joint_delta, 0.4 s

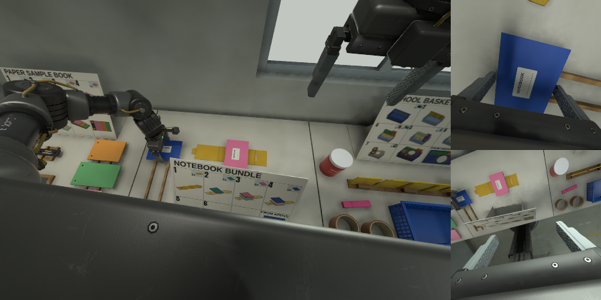R joints 133 27 -84 128 -84 45 -164, 355 -154 572, 0 0 -100, 0 -100 0, 110. L joints 64 41 -105 81 -55 -15 43, 474 348 28, 0 0 -100, -100 -8 0, 110. Torso joints 866. Base. Head 9 62. Camera 114 10 783, 46 7 -88, 15 -99 0

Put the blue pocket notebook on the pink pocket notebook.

L497498500497503500498500 B500500500
